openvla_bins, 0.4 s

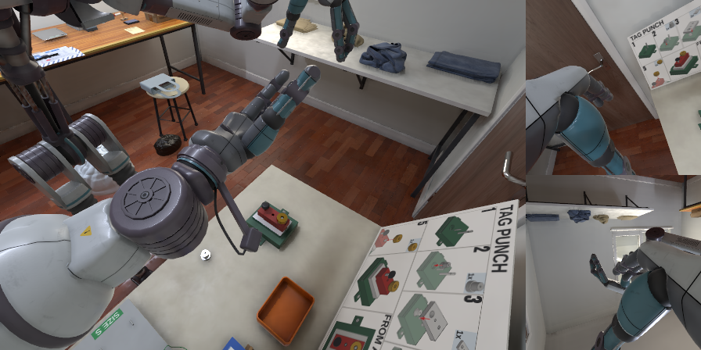R 46 -134 357, 68 -71 -16, -9 -30 95, 119, tips 21 -14 152, 33 129 154, 9 130 154. L 112 -295 564, -3 67 74, -91 -33 27, 119, tips 21 14 152, 30 -130 154, 6 -130 154. Base. Camera 607, 3 -67 -74

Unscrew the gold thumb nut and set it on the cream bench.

165 183 186 230 51 235 255 128 128 128 128 128 128 128 128 128 128 128 128 128 128 128 255 128 128 128 128 128 128 128 128 128 128 128 128
